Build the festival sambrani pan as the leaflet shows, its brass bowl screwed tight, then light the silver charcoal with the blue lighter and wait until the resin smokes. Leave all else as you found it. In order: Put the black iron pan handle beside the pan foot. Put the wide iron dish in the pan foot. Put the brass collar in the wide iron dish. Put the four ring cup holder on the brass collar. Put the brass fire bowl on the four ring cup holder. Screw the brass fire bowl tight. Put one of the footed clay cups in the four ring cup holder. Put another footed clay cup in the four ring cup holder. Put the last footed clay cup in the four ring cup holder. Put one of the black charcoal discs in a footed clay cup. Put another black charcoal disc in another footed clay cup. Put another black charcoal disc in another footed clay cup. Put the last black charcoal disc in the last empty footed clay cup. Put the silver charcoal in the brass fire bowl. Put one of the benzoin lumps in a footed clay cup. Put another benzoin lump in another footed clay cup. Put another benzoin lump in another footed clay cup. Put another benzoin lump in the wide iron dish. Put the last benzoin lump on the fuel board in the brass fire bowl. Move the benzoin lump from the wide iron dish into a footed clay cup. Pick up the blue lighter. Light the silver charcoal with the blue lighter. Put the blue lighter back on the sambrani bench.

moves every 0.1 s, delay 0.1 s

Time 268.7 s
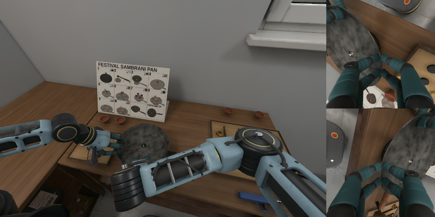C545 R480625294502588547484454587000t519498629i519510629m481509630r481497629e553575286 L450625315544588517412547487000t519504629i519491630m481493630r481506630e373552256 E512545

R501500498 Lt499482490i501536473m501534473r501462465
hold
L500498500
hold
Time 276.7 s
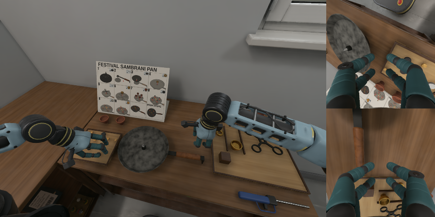C545 R538620326501599515508485599023t519480631i519520631m481520631r481480631e599567273 L435620311544588518412546488023t519519631i519480631m481481631r481520631e372545241 E512545

R548511529495505500500
R548511530495505500500
R548511530495505501500
R547510529495505501500
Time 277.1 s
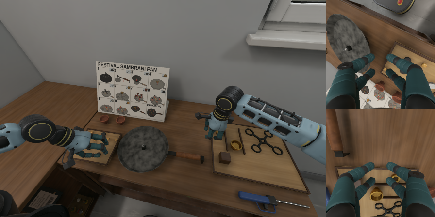C545 R555625337501600507514493599023t519480631i519520631m481520631r481480631e600568271 L435620311543588518412546488023t519519631i519480631m481481631r481520631e372545241 E512545

R544510527496504500500
R539509523497504500500
R532507519497503500500
R524505514
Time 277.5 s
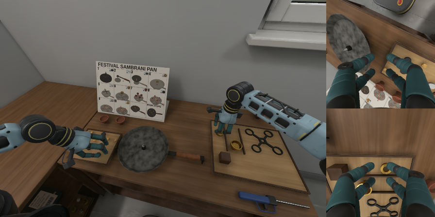C545 R567628345500600502519498598023t519480631i519520631m481520631r481480631e598568272 L435620311543588518412546488023t519519631i519480631m481481631r481520631e372545241 E512545

R516503510499502500500
R510502505
hold
hold
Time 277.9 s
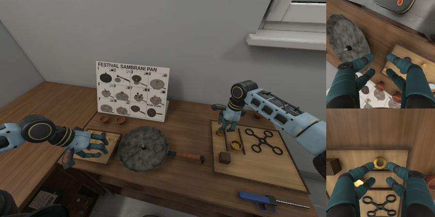C545 R573629348500600500521500598023t519480631i519520631m481520631r481480631e596568274 L435620311543588518412546488023t519519631i519480631m481481631r481520631e372545241 E512545

hold
hold
Rt500499501i500501501m500501500r500499501
R500499499t500490503i500510503m500510503r500489503
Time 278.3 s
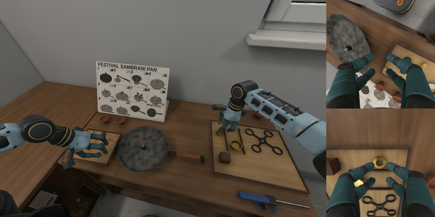C545 R573629348500600500521500598023t519480631i519520631m481520631r481480631e596568274 L435620311543588518412546488023t519519631i519480631m481481631r481520631e372545241 E512545

Rt500474504i500527504m500527504r500473504
Rt500462501i500539501m500539501r500461501
Rt500464497i500537497m500537497r500463497
Rt500478496
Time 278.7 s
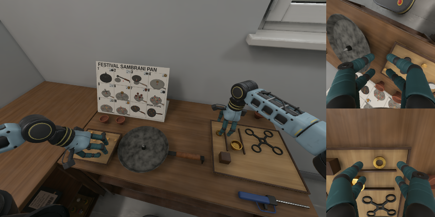C545 R573629348500600500521500598083t519449635i519548635m481548635r481452635e596568274 L435620311543588518412546488023t519519631i519480631m481481631r481520631e372545241 E512545

Ri500512497
hold
hold
R500502499t500509500i500490500m500491500r500510500
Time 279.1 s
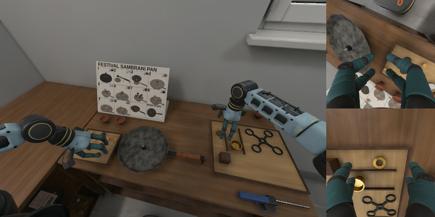C545 R573629348500600500521500598112t519434631i519566631m481565631r481435631e596568274 L435620311543588518412546488023t519519631i519480631m481481631r481520631e372545241 E512545

R500504499t500512500i500488500m500488500r500512500
R500508498t500511500i500489500m500489500r500512500
R500511498t500511499i500490499m500490499r500511499
R500513497t500511500i500489500m500489500r500511500
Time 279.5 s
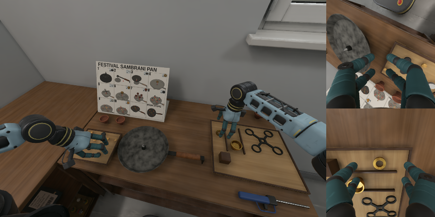C545 R573631348500600500521500598091t519447631i519554631m481554631r481446631e596569274 L435620311543588518412546488023t519519631i519480631m481481631r481520631e372545241 E512545

R500514497t500511500i500489500m500489500r500512500
R501513498t500512500i500488500m500488500r500512500
R501511498t500511500i500489500m500489500r500512500
R501507499t500505500i500490500m500490500r500505500
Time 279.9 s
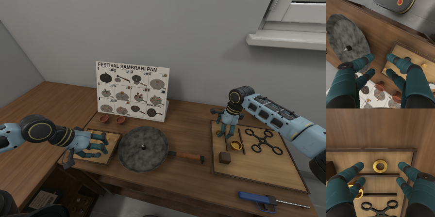C545 R573635347500600500521500598064t519461631i519541631m481541631r481460631e596571274 L435620311543588518412546488023t519519631i519480631m481481631r481520631e372545241 E512545

R500505498t500504500i500495500m500495500r500505500
Rt500501500i500499500m500499500r500502500
Rt500507499i500493499m500493499r500509499
Rt500501500i500499500m500499500r500501500
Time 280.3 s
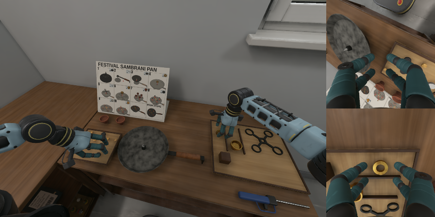C545 R573637347500600500521500598053t519466631i519535631m481535631r481465631e595572274 L435620311543588518412546488023t519519631i519480631m481481631r481520631e372545241 E512545

Rt500505499i500491499m500491499r500508499
Rt500498500i500501500m500501500r500498500
hold
hold
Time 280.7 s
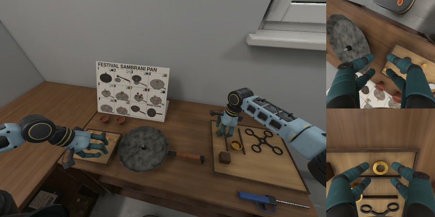C545 R573637347500600500521500598045t519469631i519530631m481530631r481470631e595572274 L435620311543588518412546488023t519519631i519480631m481481631r481520631e372545241 E512545

R500500499
R500501500
R499502500
R498503500
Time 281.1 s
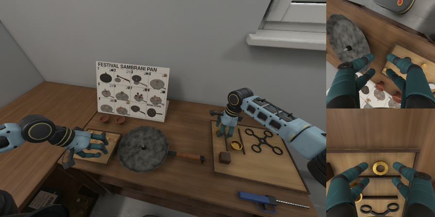C545 R573637347500600500521500598049t519467631i519532631m481533631r481467631e595572274 L435620311543588518412546488023t519519631i519480631m481481631r481520631e372545241 E512545

R498504499
R498504499
R498504500
R498504500
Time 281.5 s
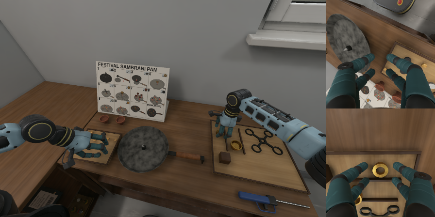C545 R572639348500600500521500598049t519467631i519533631m481533631r481467631e594573274 L435620311543588518412546488023t519519631i519480631m481481631r481520631e372545241 E512545

R498505500
R498505499
R499505499
R500504499
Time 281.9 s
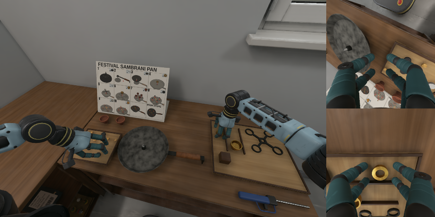C545 R571640348500600500521500598049t519467631i519533631m481533631r481467631e594573275 L435620311543588518412546488023t519519631i519480631m481481631r481520631e372545241 E512545

R500504499
R500504499
hold
R500499499
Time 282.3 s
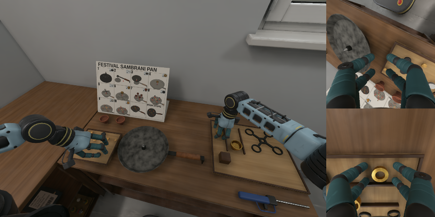C545 R571641348500600501521499598049t519467631i519533631m481533631r481467631e593574275 L435620311543588518412546488023t519519631i519480631m481481631r481520631e372545241 E512545

hold
hold
hold
hold
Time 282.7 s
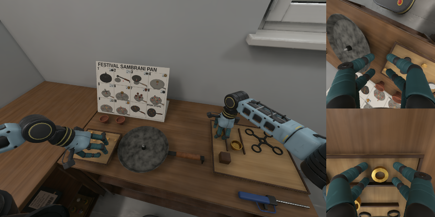C545 R571641348500600500521500598049t519467631i519533631m481533631r481467631e593574275 L435620311543588518412546488023t519519631i519480631m481481631r481520631e372545241 E512545

hold
R501500498t500505500i500495500m500495500r500505500
R502501497500499499500
Rt500505500i500495500m500495500
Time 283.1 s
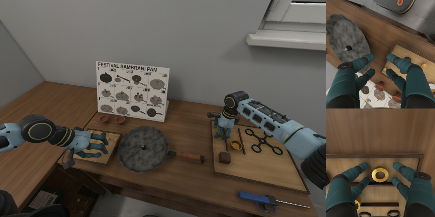C545 R571641348500600501521499598043t519471631i519530631m481530631r481470631e593574275 L435620311543588518412546488023t519519631i519480631m481481631r481520631e372545241 E512545

Rt500505500i500495500m500495500r500505500
R501500499500500500500i500495500m500495500r500505500
Rt500504500i500495500m500495500r500505500
Rt500504500i500495500m500495500r500505500
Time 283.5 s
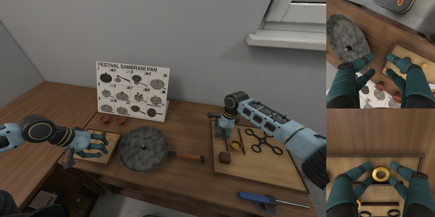C545 R571641348501600501520499598035t519475631i519526631m481526631r481474631e594574275 L435620311543588518412546488023t519519631i519480631m481481631r481520631e372545241 E512545

Rt500504500i500495500m500495500r500505500
Rt500504500i500495500m500495500r500504500
R500501498t500504500i500495500m500495500r500504500
Rt500504500i500495500m500495500r500504500
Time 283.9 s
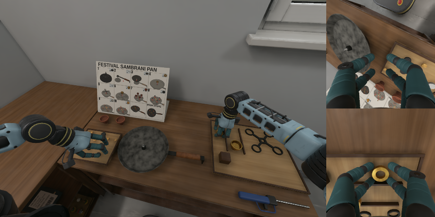C545 R571641348501600501520499598026t519479631i519522631m481520631r481479631e593574275 L435620311543588518412546488023t519519631i519480631m481481631r481520631e372545241 E512545

Rt500504500i500495500m500495500r500504500
Rt500504500i500495500m500495500r500505500
Rt500504500i500495500m500495500r500505500
Rt500504500i500495500m500495500r500505500
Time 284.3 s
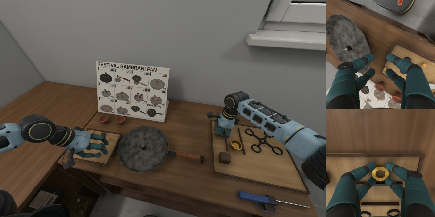C545 R571641348501600501520499598017t519484631i519517631m481516631r481483631e594574275 L435620311543588518412546488023t519519631i519480631m481481631r481520631e372545241 E512545

Rt500499500i500495500m500499500r500499500
Ri500498500r500499500
Rt500504499i500494498m500492498r500507498
Rt500510497i500490496m500487495r500514495
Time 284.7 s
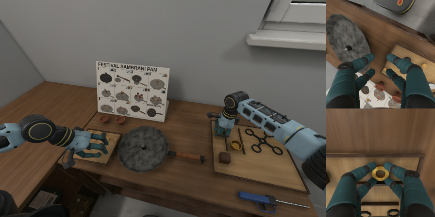C545 R571641348501600501520499598014t519484631i519514631m481516632r481484631e594574275 L435620311543588518412546488023t519519631i519480631m481481631r481520631e372545241 E512545

Rt500512496i500484493m500482493r500518493
Rm500483492
Ri500484493r500514494
R501500499m500484493
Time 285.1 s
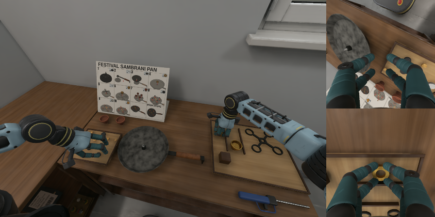C545 R571641348501600501520499598008t519488630i519512631m481513631r481488631e594574275 L435620311543588518412546488023t519519631i519480631m481481631r481520631e372545241 E512545

R501498499i500486493
R500496499
R500492499
R500490499
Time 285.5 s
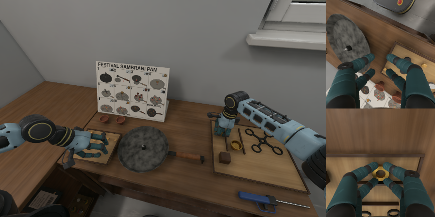C545 R571641348501600500520499598008t519488630i519512630m481513631r481487631e594574275 L435620311543588518412546488023t519519631i519480631m481481631r481520631e372545241 E512545

R501488499
R501488499
R500488499
R500489499
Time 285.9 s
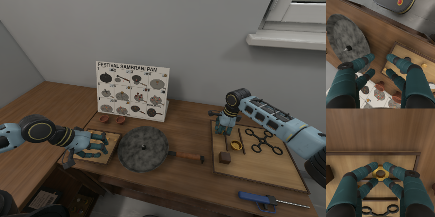C545 R571637348501600501520499598008t519488630i519512630m481513631r481487631e595572274 L435620311543588518412546488023t519519631i519480631m481481631r481520631e372545241 E512545

R500491498
R500493499
R501495499
hold
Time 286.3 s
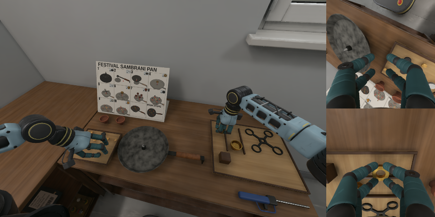C545 R571635347501600501520499598008t519488630i519512630m481513631r481487631e595572274 L435620311543588518412546488023t519519631i519480631m481481631r481520631e372545241 E512545

R501498499
hold
hold
R495493498500501500500
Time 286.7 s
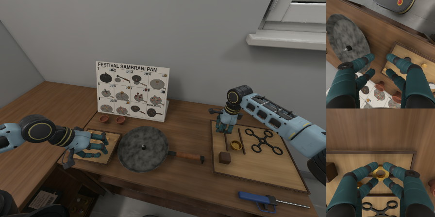C545 R571634347501600500520499598008t519488630i519512630m481513631r481487631e595571274 L435620311543588518412546488023t519519631i519480631m481481631r481520631e372545241 E512545

R490486496500502500500
R481476493500504500500
R474469491500505500500
R466465489500505500500
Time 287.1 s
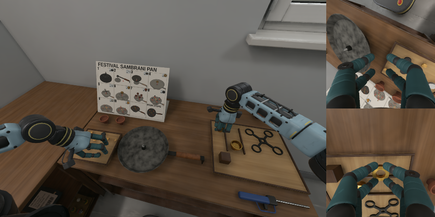C545 R567629346501600501523499597008t519488630i519512630m481513631r481487631e595570274 L435620311543588518412546488023t519519631i519480631m481481631r481520631e372545241 E512545

R460467487500506500500
R454474486500507500500e490492509
R449483485499509500500e485495511
R445490484499509500500e481498512
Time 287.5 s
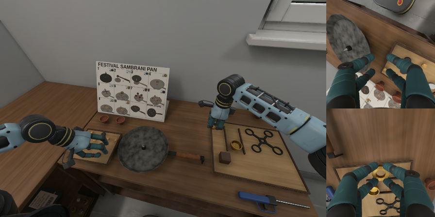C545 R554620343501600501530499595008t519488630i519512630m481513631r481488631e594567276 L435620311543588518412546488023t519519631i519480631m481481631r481520631e372545241 E512545

R444494483500510501500e479501513
R444497483500509501500t499509496i501486494r501515493
R444498482500509501500
R444498482500508501500
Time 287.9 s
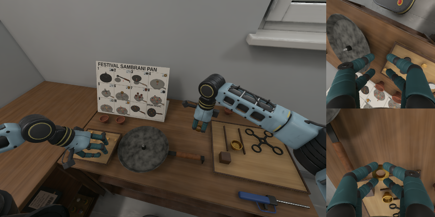C545 R536617337501600501540499592008t519488630i519512630m481513631r481488631e588567280 L435620311543588518412546488023t519519631i519480631m481481631r481520631e372545241 E512545

R443499482500508500500
R443499483500509500500
R443498483500509500500
R444498483500509501500
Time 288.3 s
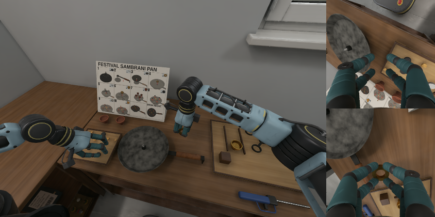C545 R517617332502600500549499587008t519488630i519512630m481513631r481488630e578568284 L435620311543588518412546488023t519519631i519480631m481481631r481520631e372545241 E512545

R445498483500508501500e461499508
R445499483500508501500e459498507
R445498483500508501500
R446498484501508501500
